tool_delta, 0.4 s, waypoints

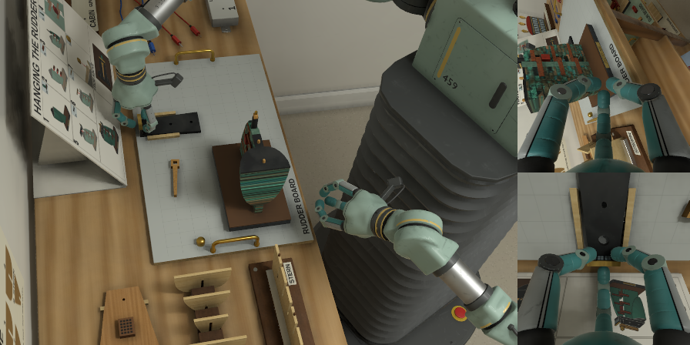R -155 1174 954, 7 100 2, -30 4 -95, 23, tips 0 -19 147, 17 10 147, -17 9 146. L 238 1115 732, -55 55 63, 79 60 16, 9, tips 0 12 146, 11 -6 147, -11 -6 147. Base. Camera 1215, 7 81 58, 100 -9 0

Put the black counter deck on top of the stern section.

R500500505500500500494t500504500i496498500m503498500 L500500500500500500501t500501500i500500500m500500500 B500500500
